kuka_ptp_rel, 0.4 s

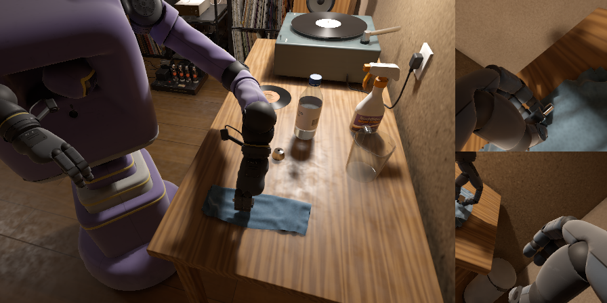R joints 81 28 -86 141 -162 92 -100, 417 -19 171, 30 15 -94, 85 40 34, 41, tips 17 12 106, 26 68 106, 7 68 106. L joints 39 44 -27 96 61 -68 -16, 561 289 39, 0 -1 -100, -77 63 -1, 11, tips 17 -26 105, 26 -52 107, 7 -52 107. Torso joints 257. Camera 883 89 566, -65 33 -69, 48 87 -4

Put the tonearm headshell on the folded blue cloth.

R: GRIP(40.8)
L: PTP_REL {A1 -0.88, A2 -0.48, A3 -0.33, A4 -1.16, A5 -0.41, A6 1.48, A7 -0.99}
L: GRIP(0.0)
